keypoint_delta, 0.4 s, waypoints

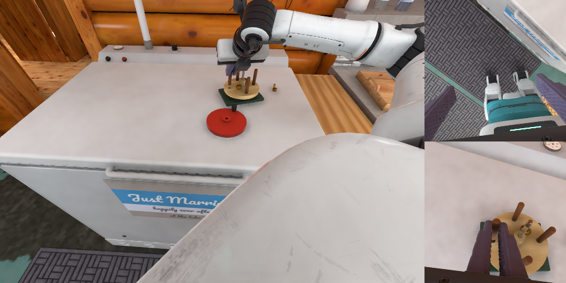R 64 285 594, -10 71 70, 99 1 13, 11. L -256 -13 84, 0 100 0, 71 0 71, 128. Base. Head -45 47. Camera 398, 0 73 68, 100 0 0

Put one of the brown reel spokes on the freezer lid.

R501495500509501501488501499 L500500500 B500500500 E501500
